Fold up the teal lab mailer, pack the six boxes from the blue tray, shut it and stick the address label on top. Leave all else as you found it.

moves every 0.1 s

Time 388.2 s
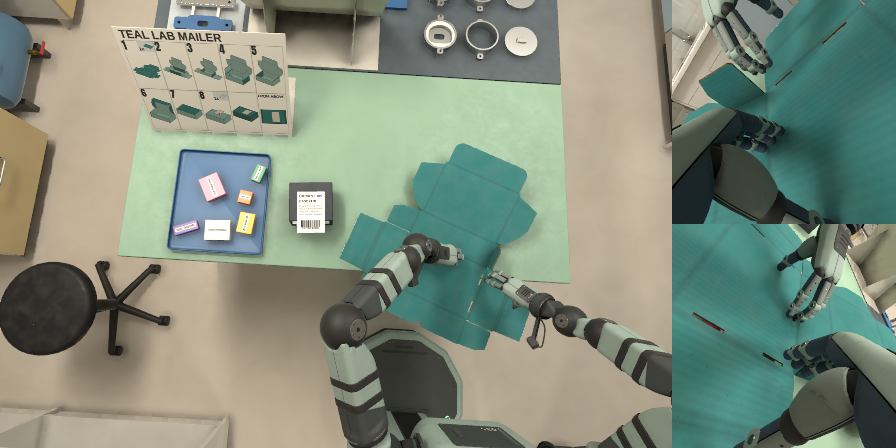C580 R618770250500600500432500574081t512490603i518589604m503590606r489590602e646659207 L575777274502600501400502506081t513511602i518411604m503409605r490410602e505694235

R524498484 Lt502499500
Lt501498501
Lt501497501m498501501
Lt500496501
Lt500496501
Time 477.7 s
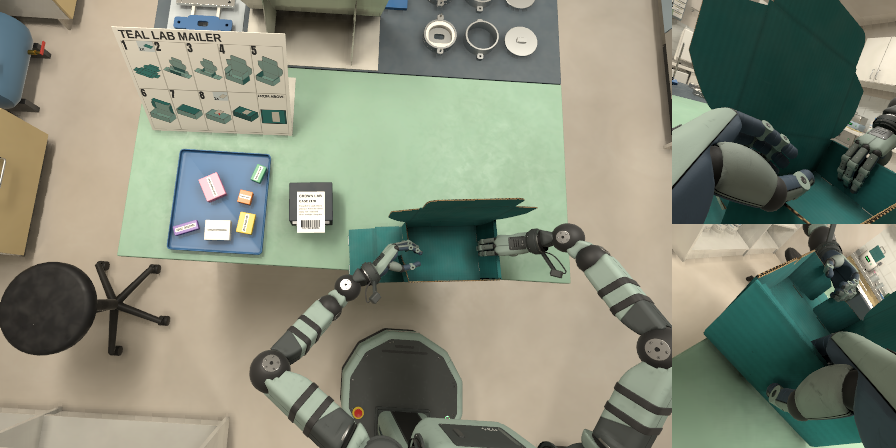C580 R614772280493600500400493497021t513542601i518575607m504576606r490576602e657690224 L556761274598518493488528405017t517473604i517444605m504443605r491445601e465731208

Rt503523486i499485499m500494499r500499500
Rt503524486i499483499m500493499r500494500
Rt504525485i500482499m500492499
Rt504526484i500482498m500492499
Rt504527483i500481498m500492499
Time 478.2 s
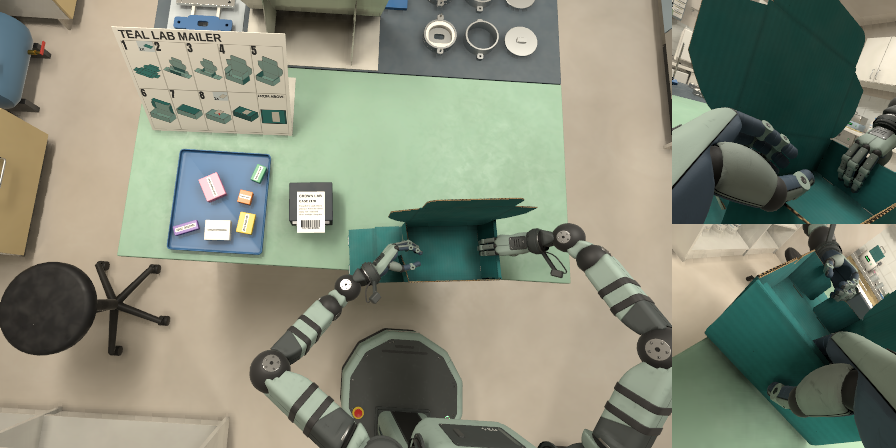C580 R614772280493600500400493498017t513544602i518573607m504574605r489574602e657690224 L556761274598518493488528405017t517473604i517444605m504443605r491445601e465731208

R497499499m500492499r500497500
Rt504528484i500482497m500493499r500494500
Ri500482496m500493499
Rt505528483i499481496m500493499r500494499
Rt505528482i499480495m500491499r500495499
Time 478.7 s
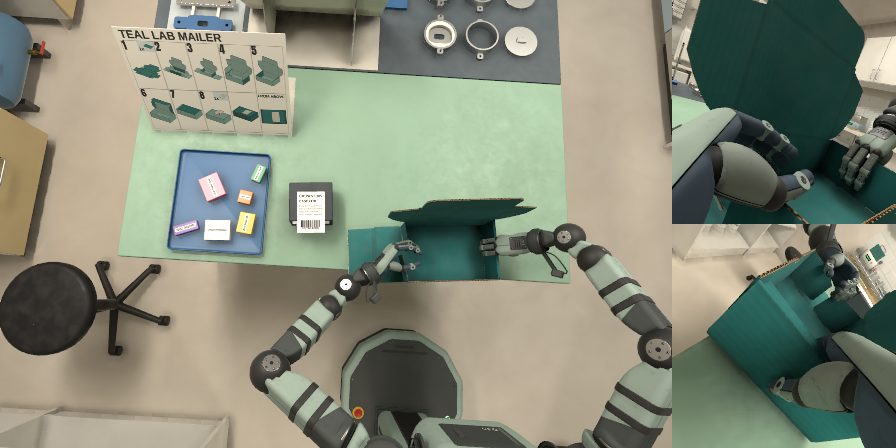C580 R615772280494600500400494498007t513547602i518565605m504567604r489567602e657689224 L556761274598518493488528405017t517473604i517444605m504443605r491445601e465731208

Rt505528481m500493499r500494499
Rm500496499
Rt506529480i500483495m500497499r500495500
Rr500497500
R497499500r500499500
R497499500500500501500
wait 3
R498498499
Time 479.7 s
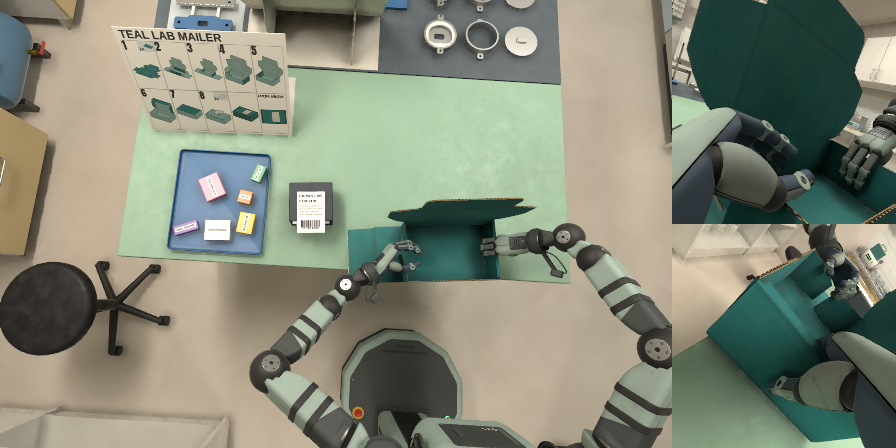C580 R614772280494600500400494498004t513547602i517562604m504564604r489564602e657689224 L556761274598518493488528405017t517473604i517444605m504443605r491444601e465731208

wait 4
Rt505529481m500497500r500497500
hold
hold
R495500500t503516492i500492499m500498500r500499500
R492501499t501500500i500499500m500500499r500500499
